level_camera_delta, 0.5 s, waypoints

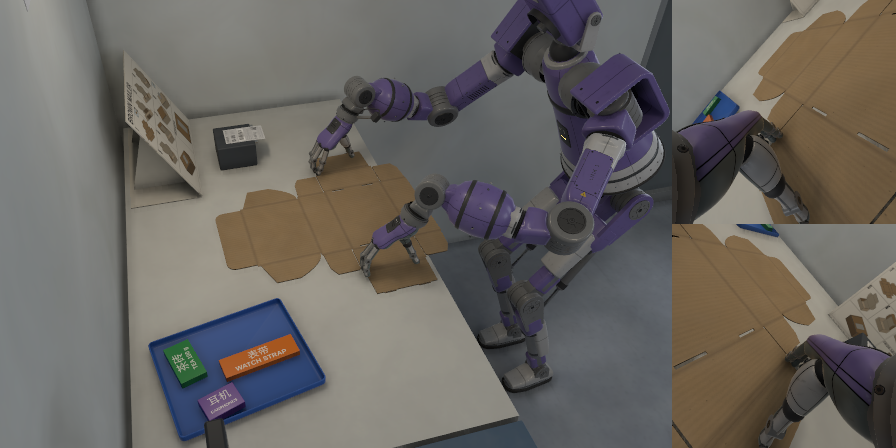R -6 1042 1526, 5 99 14, -83 12 -54, 96, tips 15 -12 123, 21 107 124, 4 107 125, -12 107 122. L 130 1041 1102, 13 99 -9, 99 -12 6, 96, tips 15 12 123, 21 -107 124, 4 -109 125, -13 -107 122. Base. Camera 1063, 0 64 77, 100 0 0

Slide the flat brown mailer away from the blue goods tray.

R559502527501505497500t500500500i501499501m500499500r500500500 L545503519501504498500i500501500m501504501
